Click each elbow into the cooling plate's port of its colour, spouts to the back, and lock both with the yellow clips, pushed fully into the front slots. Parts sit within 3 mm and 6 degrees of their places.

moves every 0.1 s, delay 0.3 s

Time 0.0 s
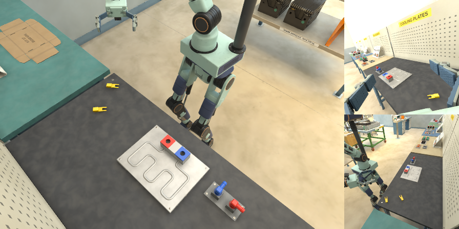C555 R438662475513507401401494487138e493597533

hold
B500502505
B500507518
B501513534
B501518549
B501522560
B501525566
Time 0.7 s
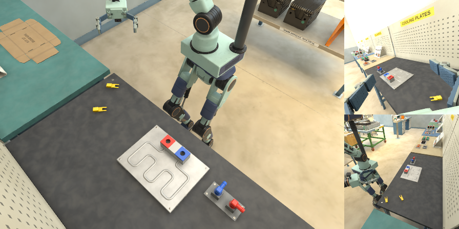C555 R440662470516507402402494483138e493597531

B501525566
B501523562
B500520553
B500515541
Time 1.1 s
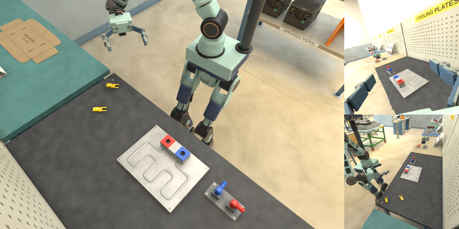C555 R456662443534507406406494465138e496597514

B500509524
B500503510
hold
hold
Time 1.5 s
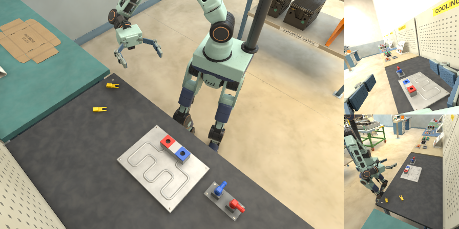C555 R472662424548507412413494452138e502597500

hold
hold
R505503493501500501460
R511508485503499501460
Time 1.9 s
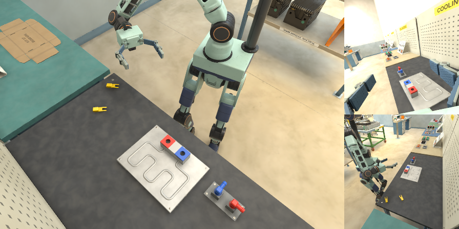C555 R473662424548507413413494451138e502597498

R519514473505498502460
R525518465507497503460
R528519460508497504460
R530519459508497504460
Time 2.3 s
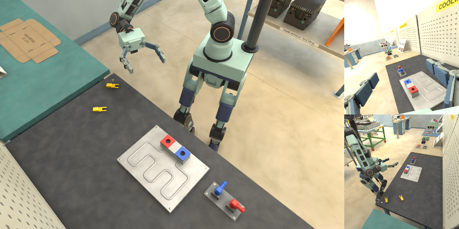C555 R476664419549510413413494450119e503596497

R530520459508497504461
R529519459508498505500
R528519459508498505500
R529519459508497505500
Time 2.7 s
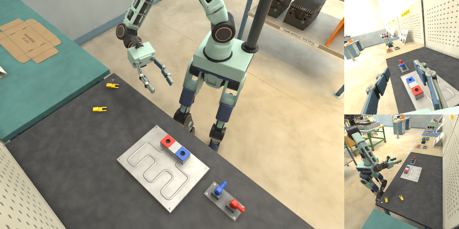C555 R489672402552522418416495446061e506593489

R529519459508497504500
R528518459508498505500
R528517459507498505500
R528517459507497505500
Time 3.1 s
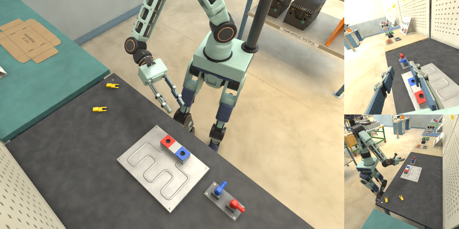C555 R501681384554535423419496441044e508592479

R528517458507497505500
R529518458507498505500e502507474
R528518458507498506500
R527517459507498506500
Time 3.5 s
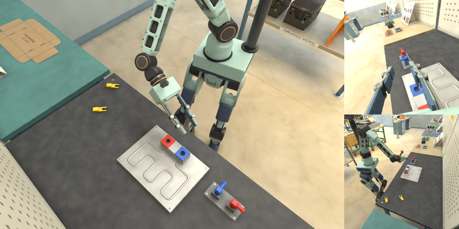C555 R514689365555546431423497437044e510594468

R528517458507498505500
R528518458506498505500
R528520458506497506500
R527520459506497506500
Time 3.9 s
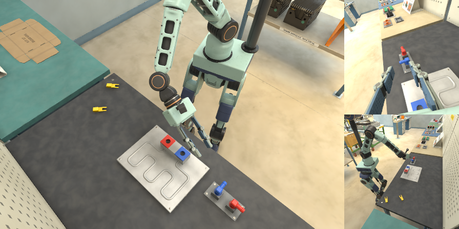C555 R527697347554558439426498433044e511598455

R528521459506498506500
R527522460506498506500
R524522464505498505500
R520522470504499504500
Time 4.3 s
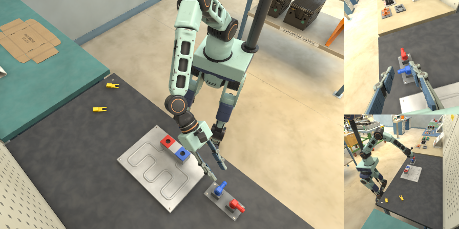C555 R540705329552568448430499429044e517605438

R513519481503500503500
R507513490
R501506497
R500502500499500500500
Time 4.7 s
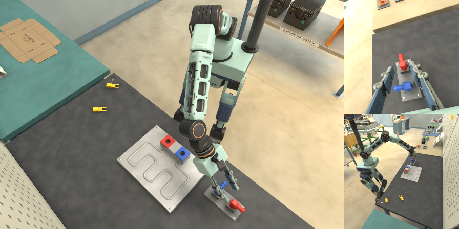C555 R551715315549575455432500427044e527616422

hold
hold
hold
hold
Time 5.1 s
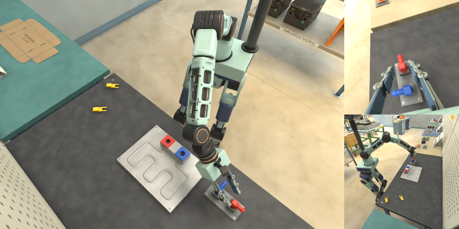C555 R552717313548575455432500427044e529619419

R499500500
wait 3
R502506498
R504512496
R506517494
R506517494500500500487
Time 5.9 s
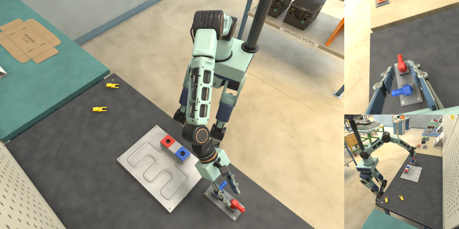C555 R552718313548575455432500427044e528619419

R505514496
R503509498
R501504499
hold
